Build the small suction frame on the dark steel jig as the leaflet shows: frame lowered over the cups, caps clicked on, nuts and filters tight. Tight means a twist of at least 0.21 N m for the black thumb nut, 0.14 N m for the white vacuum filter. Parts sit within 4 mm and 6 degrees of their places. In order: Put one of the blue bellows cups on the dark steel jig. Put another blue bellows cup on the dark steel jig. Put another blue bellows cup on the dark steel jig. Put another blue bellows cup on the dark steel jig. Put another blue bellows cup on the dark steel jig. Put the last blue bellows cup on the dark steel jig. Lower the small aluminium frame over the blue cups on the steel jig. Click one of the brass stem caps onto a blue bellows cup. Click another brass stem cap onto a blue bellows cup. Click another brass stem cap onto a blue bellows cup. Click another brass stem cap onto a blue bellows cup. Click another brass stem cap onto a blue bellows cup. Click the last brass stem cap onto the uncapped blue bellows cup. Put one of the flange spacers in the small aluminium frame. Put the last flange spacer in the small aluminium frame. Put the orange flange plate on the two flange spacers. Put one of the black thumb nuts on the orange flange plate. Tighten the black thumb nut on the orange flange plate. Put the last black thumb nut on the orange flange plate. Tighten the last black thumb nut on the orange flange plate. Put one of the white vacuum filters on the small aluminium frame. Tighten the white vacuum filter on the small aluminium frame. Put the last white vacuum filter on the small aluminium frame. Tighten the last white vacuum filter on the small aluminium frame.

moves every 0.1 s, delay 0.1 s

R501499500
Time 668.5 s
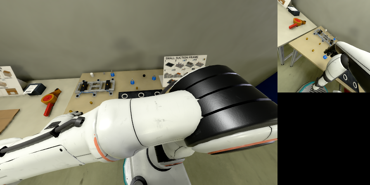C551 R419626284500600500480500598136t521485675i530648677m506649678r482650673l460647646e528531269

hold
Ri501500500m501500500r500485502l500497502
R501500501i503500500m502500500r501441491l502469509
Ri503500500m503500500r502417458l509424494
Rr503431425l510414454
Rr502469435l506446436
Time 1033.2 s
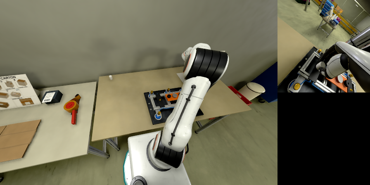C551 R603649374501600500509500400023t520544676i534588678m509588678r486558581l469559573e557549319

R501499499501550501500
R501499499501551501500t507518495m499491496r500502499
R500499499501551501500
R499499499502544501500t513517495i498492497m499490496
R498499500502529501500m499487495l500501500
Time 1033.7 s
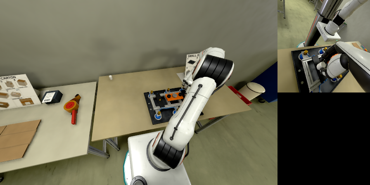C551 R604649374501600498425500434022t515545676i534584678m509592678r486561579l469559572e569554319

R497499501502516501500i498496498
hold
hold
hold
R497498502501502500500t502509498i499498500m500492498
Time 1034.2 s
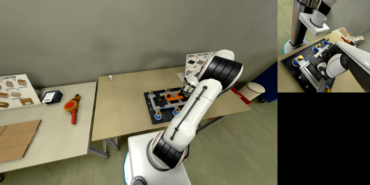C551 R604649373500600499413500450020t523546676i533583677m509591678r486561579l469560572e570554317

R497498502501501500500t500501500i500499500m500499500
R497499502501485500500t500499500i500501500m500501500
R497499502501466500500t500499500i500502500m500502500
R497500502500457500500t499498500i500502500m500502500
R497500502499455499500t498498500i500501500m500503500
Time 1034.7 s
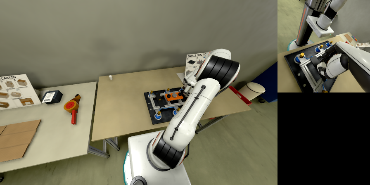C551 R604649374500600501433500426026t525543676i534587678m509593679r486561579l469560572e566554320

R497500501499454499500t497495500i500507500m500503500r500499502l500499502
R498499500499457499500t497494500i499509500r500497509l501497507
R499499500499468499500i499509499m500501499r500499507l501498505
R500498500499480500500t499498500i500503500r500499504l501498507
R500499500500490500500r500497505l500500504
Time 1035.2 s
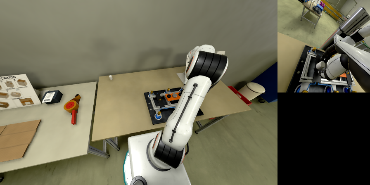C551 R603649374500600500498500400039t521536676i533597677m509596678r486559587l469557578e557549319

Rr500497505l500500502
Rl501500502
Rt500502500i500499500m500498500r500501503l501498503
Rt500504500i500496500m500496500
Rm500496500
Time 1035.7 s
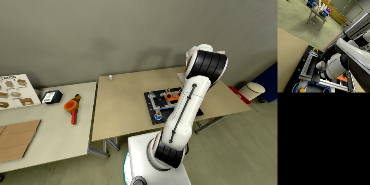C551 R603649375500600500503500400037t521537676i534596678m509595678r486556593l470556584e556549319

Rt500503500i500496500m500496500
Rt500503500i500496500m500496500
Rt500503500i500496500m500495500
Rt500503500i500499500m500501500
Rt500503500i500501500
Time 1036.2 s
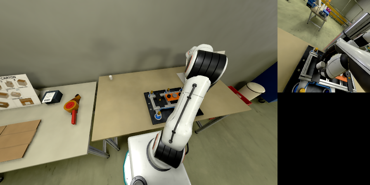C551 R603649375500600500503500400027t521542676i534591678m509590678r486557593l470555584e556549319

R500499499500503500500t500502500i500499500m500497499
R500499499500518500500t500507498i499494499m500493498r500501497l501501497
R501499499500534500500t501508497r500500496l501501496
R501500499500542500500t502510497i499494498m499494498r500500496
R500499499500543501500t504511497i499494498m499492497r500500496l501501496
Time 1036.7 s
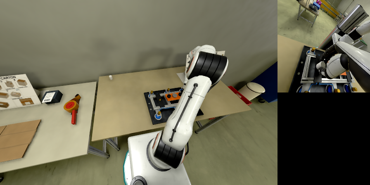C551 R604649374501600500476500403024t520544676i534589678m509590678r486557591l470556582e561552321

R500499499501543501500t505513497m499491497r500500496
R500499499501541500500t508515497i498493498m500491497r500501496l501501497
R500499499501530500500t507509498i498496499m500492497r499501496l500501497
R500499498502518501500t509511497i498494498m500492497r499501496l500501497
R499499499502509501500t512513497i498493498m499490496r499501496l500501497
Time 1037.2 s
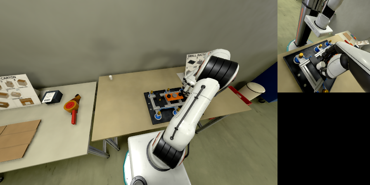C551 R604649374501600498417500444022t515546675i534588677m509590678r486558585l470557577e569555319

Rt510516496r500501497l500501497
Rr500502498
Rr500502498l500501498
R499499500500501500500t506511497i498494498m500492497l500500499
R499499499500503500500t502504499i499498499m500497499r500499500l500500501
